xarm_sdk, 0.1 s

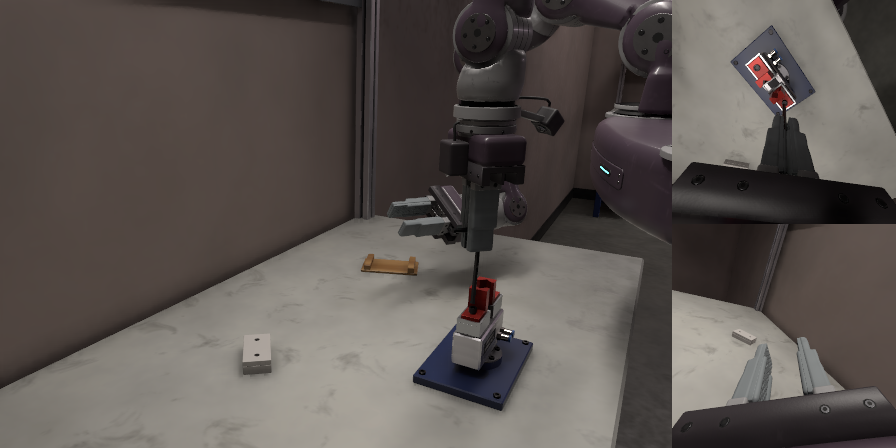R 413 -115 136, 68 73 4, 61 -60 51, 32. L 278 100 185, -1 0 -100, -51 86 0, 4. Base. Camera 238 702 378, 32 -90 -29, -94 -33 0
right.set_servo_cartesian([412.8, -115.0, 136.1, 85.0, -59.0, 141.0])
right.set_gripper_position(287)
left.set_servo_cartesian([277.8, 100.4, 184.6, 179.9, -0.3, -149.0])
left.set_gripper_position(38)
base.move(0.0, 0.0, 0.0)

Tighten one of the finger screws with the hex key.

right.set_servo_cartesian([412.9, -115.0, 136.0, 84.8, -58.9, 141.2])
left.set_servo_cartesian([277.8, 100.5, 185.0, 179.8, -0.3, -120.6])
left.set_gripper_position(0)
